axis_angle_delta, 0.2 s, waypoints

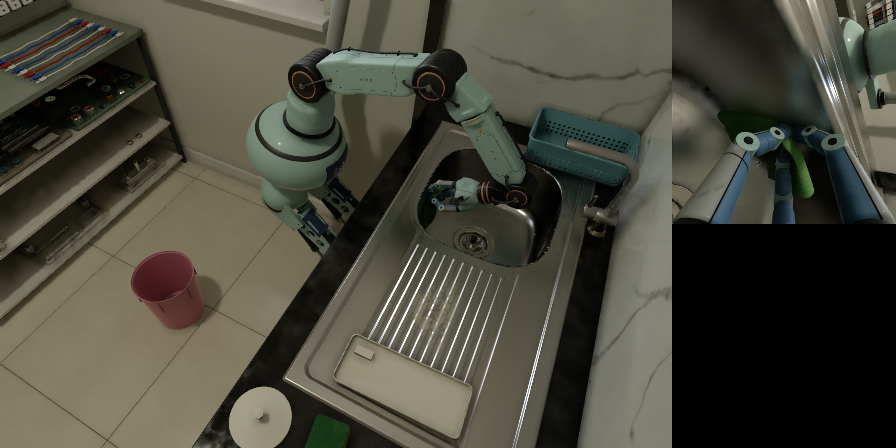R 370 -61 782, -85 0 -53, -28 85 45, 6, tips 0 0 146, 4 16 146, -15 7 142. Base. Camera 543 -959 1714, -31 56 -77, 88 47 -1

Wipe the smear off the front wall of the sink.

position: 0.0 3.2 0.1; rotation: 0.59 0.36 -0.72 0.2; gripper: 1.4; thumb: 0.0 2.2 -1.6; index: -2.3 -2.7 -2.3; middle: 1.5 -0.7 -0.9
base: 0.0 0.0 0.0
